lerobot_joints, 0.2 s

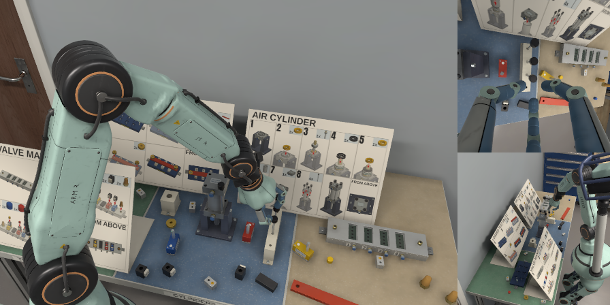R joints 47 12 124 20 15 50, 325 -350 174, 28 -29 -92, -43 -89 15, 30, tips 0 -23 147, 20 12 146, -19 11 146. Torso joints 283. Base. Camera -355 -417 979, 72 18 -67, 25 -97 0
{"j1.pos": 46.6, "j2.pos": 12.4, "j3.pos": 124.3, "j4.pos": 20.2, "j5.pos": 15.2, "j6.pos": 50.4, "grip.pos": 21, "thumb_x.pos": 0.0, "thumb_y.pos": -23.3, "thumb_z.pos": 146.9, "index_x.pos": 19.8, "index_y.pos": 11.6, "index_z.pos": 146.5, "middle_x.pos": -19.3, "middle_y.pos": 10.8, "middle_z.pos": 146.2, "t1.pos": 283.3, "forward.pos": 0.0, "left.pos": 0.0, "turn_left.pos": 0.0}

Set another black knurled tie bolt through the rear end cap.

{"j1.pos": 46.9, "j2.pos": 15.2, "j3.pos": 118.8, "j4.pos": 15.2, "j5.pos": 22.9, "j6.pos": 54.8, "grip.pos": 21, "thumb_x.pos": 0.0, "thumb_y.pos": -23.2, "thumb_z.pos": 147.0, "index_x.pos": 19.9, "index_y.pos": 11.6, "index_z.pos": 146.4, "middle_x.pos": -19.3, "middle_y.pos": 10.9, "middle_z.pos": 146.1, "t1.pos": 283.3, "forward.pos": 0.1, "left.pos": 0.0, "turn_left.pos": 0.0}
